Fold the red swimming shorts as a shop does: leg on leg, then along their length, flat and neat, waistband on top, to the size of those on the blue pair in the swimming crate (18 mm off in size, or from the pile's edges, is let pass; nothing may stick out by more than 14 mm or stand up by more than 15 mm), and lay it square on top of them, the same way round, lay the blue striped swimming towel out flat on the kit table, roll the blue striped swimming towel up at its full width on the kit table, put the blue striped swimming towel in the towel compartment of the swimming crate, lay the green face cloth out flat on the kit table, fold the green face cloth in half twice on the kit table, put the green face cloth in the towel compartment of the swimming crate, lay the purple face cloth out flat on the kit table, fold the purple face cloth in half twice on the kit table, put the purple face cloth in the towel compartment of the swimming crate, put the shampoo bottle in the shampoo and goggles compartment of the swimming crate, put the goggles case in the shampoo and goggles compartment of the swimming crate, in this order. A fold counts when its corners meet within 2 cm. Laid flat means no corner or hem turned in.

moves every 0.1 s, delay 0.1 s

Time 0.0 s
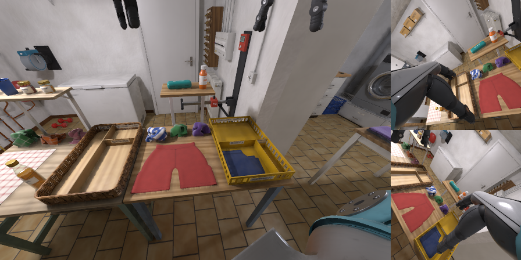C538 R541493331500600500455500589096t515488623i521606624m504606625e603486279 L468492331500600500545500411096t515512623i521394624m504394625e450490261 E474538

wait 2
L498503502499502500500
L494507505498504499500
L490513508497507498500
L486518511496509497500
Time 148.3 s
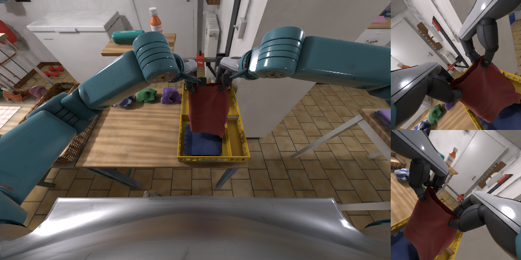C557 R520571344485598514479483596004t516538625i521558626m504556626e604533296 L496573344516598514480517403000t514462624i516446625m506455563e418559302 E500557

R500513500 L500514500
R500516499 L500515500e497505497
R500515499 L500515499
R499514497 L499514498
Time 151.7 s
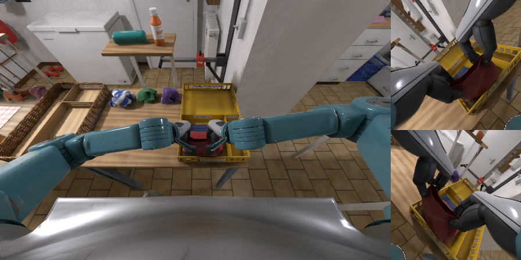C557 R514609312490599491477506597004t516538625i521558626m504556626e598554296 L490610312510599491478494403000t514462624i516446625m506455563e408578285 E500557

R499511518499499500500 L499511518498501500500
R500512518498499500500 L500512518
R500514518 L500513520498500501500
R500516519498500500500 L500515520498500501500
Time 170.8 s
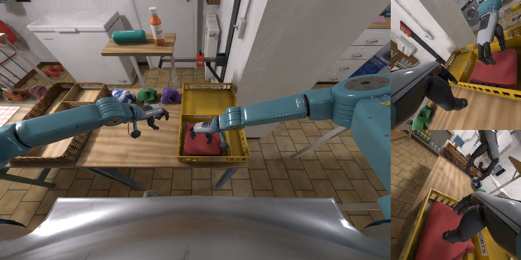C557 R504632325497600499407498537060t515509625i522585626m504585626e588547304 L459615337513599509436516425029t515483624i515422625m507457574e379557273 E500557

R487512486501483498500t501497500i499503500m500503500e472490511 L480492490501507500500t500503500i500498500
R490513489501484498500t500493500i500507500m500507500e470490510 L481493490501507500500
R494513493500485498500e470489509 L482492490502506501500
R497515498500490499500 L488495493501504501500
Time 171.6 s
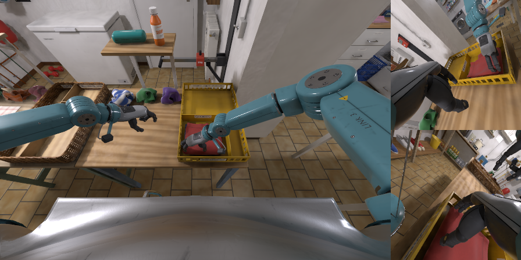C557 R498645318501600499400501504079t515500625i521594626m504594626e572547308 L448609331513598511425517436033t515487624i515420625m507457574e371548264 E500557

R500516500t501501500i500501500e502519493
R501511500t501506501i500498500m500498500e502513495
Rt501511501i499495500m500497500e503510496
R503508500t501509501i500496500
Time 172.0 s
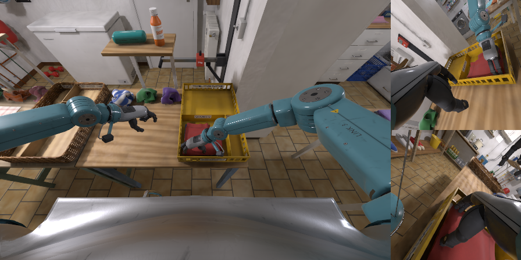C557 R497650319500600500400500504079t515499625i521594626m504593625e574556306 L448610331513598511425517436033t515487624i515420625m507457574e371548265 E500557

Rt500506500i500498500
Rt500504500
Rt500502500m500499500
hold
Rt500502500i500499500
Rt500501500
L499501501
hold
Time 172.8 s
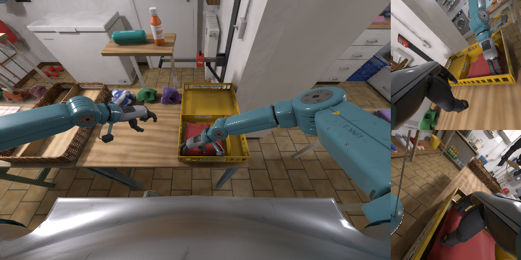C557 R497650319500600500400500504076t515502624i522593625m504593625e575557305 L448610331513598511425517436033t515487624i515420625m507457574e372548265 E500557

hold
hold
hold
hold
Ri499499500
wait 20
R502506498
R503496498e504497500
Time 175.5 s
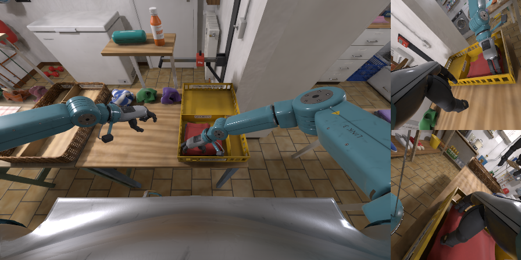C557 R497650319500600500400500504077t515502624i521593625m504593625e575557305 L448610331513598511425517436033t515487624i515420625m507457574e371548264 E500557

R503485498e511494499
R503481499e511492500
R503483499m500499500
R507490499t500497500i500502500m500503500
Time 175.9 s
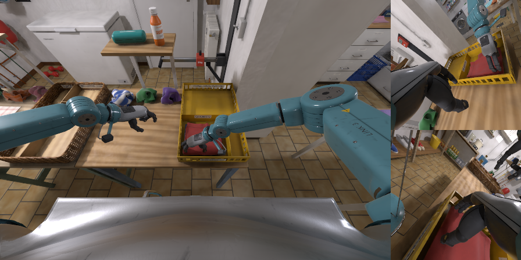C557 R499645318501600500400501504074t515503625i521592625m504591625e578555305 L448610331513598511425517436033t515487624i515420625m507457574e371548264 E500557

R511496498
R513499498t500497500
R511500498
R507504499
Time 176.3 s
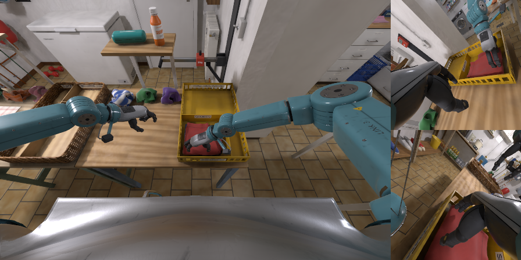C557 R503643317501600500400501504080t515500625i521594625m504594625e582552304 L448610331513598511425517436033t515487624i515420625m507457574e371548264 E500557

R503509500
R501514500
R500517500
R499516500
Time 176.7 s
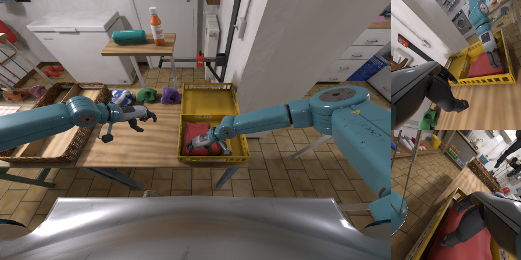C557 R504648317501600499400501504080t515499625i521594625m504594625e582556303 L448610331513598511425517436033t515487624i515420625m507457574e371548264 E500557

R499512500
R500508500
R502505499i501499501
R503497499
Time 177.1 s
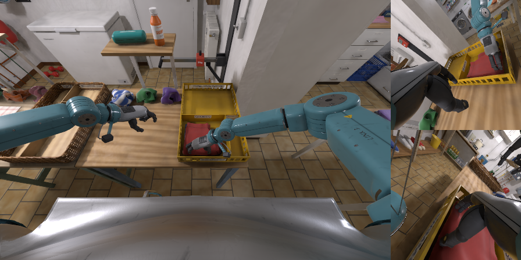C557 R504650318500600500400500505080t515499625i520595625m504593625e582558303 L448610331513598511425517436033t515487624i515420625m507457574e371548264 E500557

R503489499m500502501e502487504
R502484500
R502481500
R507487500m500499500
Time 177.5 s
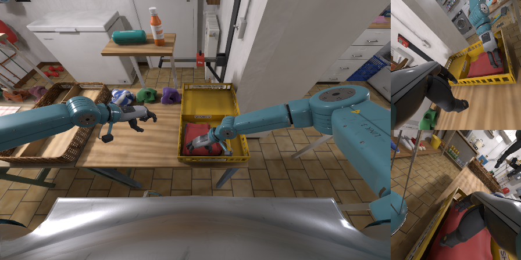C557 R505645317501600500400501504081t515499625i521594626m504595625e583554304 L448610331513598511425517436033t515487624i515420625m507457574e371548264 E500557

R511495500
R513499500
R512500500
R507504500
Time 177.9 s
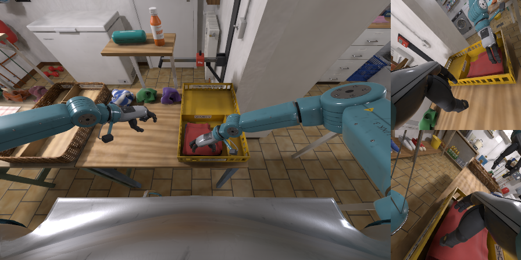C557 R509643317501600500400501504080t515499625i521594626m504595625e587552303 L448610331513598511425517436033t515487624i515420625m507457574e371548264 E500557

R502509500
R500514500
R500516500
R500515500
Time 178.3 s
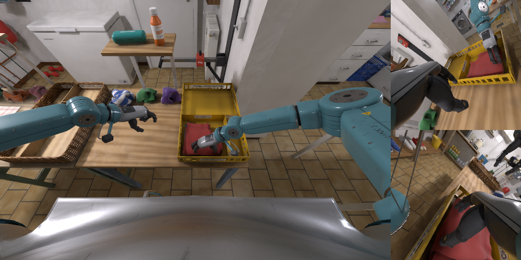C557 R511647317501600499400501504080t515499625i521594626m504595625e588554302 L448610331513598511425517436033t515487624i515420625m507457574e372548264 E500557

R500512500
R501508500
Ri499499499
R502498500e499493503
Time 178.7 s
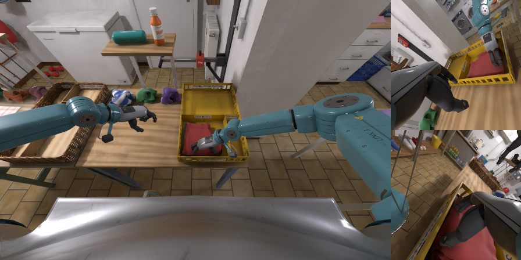C557 R510650318500600500400500504080t515499625i521595626m504594625e587557301 L448610331513598511425517436033t515487624i515420625m507457574e371548264 E500557

R503490500
R503483500m500501500
R503481500
R507487500
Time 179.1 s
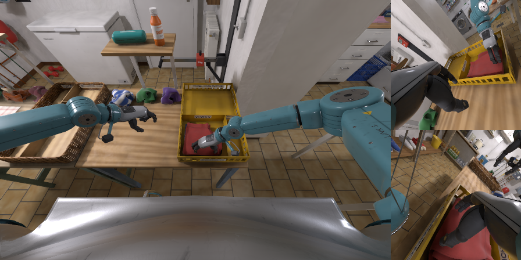C557 R511645317501600500400501505080t515499625i521594625m504595625e588553302 L448610331513598511425517436033t515487624i515420625m507457574e372548264 E500557

R511495500i501500501
R513499499500500500500
R512501500
R507504500
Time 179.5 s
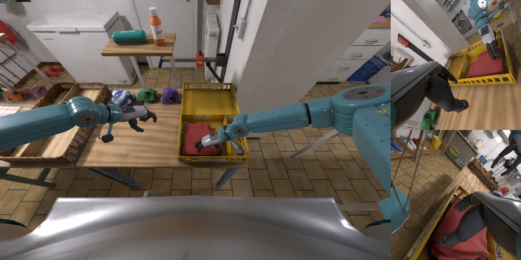C557 R516643317501600500400501505080t515499625i521594626m504595625e592551301 L448610331513598511425517436033t515487624i515420625m507457574e371548264 E500557

R502508500
R500513500
R500517500
R500516500
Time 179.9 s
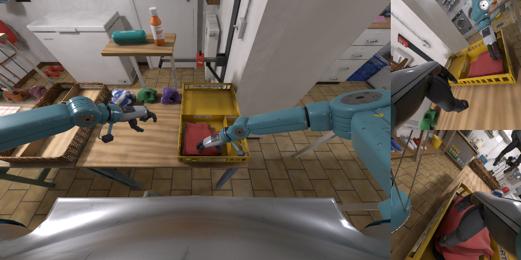C557 R517647317501600500400501504080t515499625i521594626m504595625e593553300 L448610331513598511425517436033t515487624i515420625m507457574e372548264 E500557

R500512500
R500508500e496503501
R501505500
R502499500i499500500
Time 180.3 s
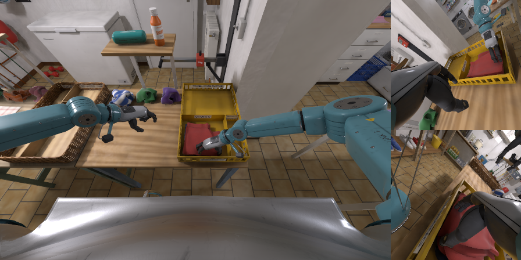C557 R516650318500600500400500505080t515499625i522594626m504594625e592557299 L448610331513598511425517436033t515487624i515420625m507457574e371548264 E500557

R503492500
R503484500
R503478500500501499500
R503477503499507501500e511485499 L502501501499497500500
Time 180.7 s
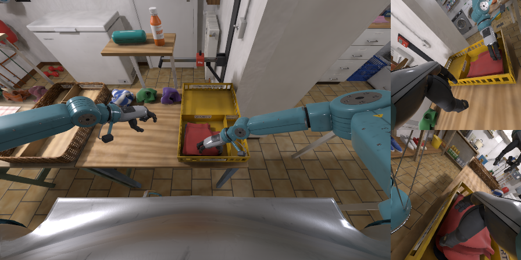C557 R517646317501600500400501505081t515499625i521595626m504595625e593553299 L448610331513598511425517436033t515487624i515420625m507457574e371548264 E500557

R504478508498514502500e515491494 L504502502498494500500
R506478514498517502500e517494491 L509503504498493499500
R507478518498517503500e515494492 L512503506498493499500
R506481520498517503500 L515505508497492499500
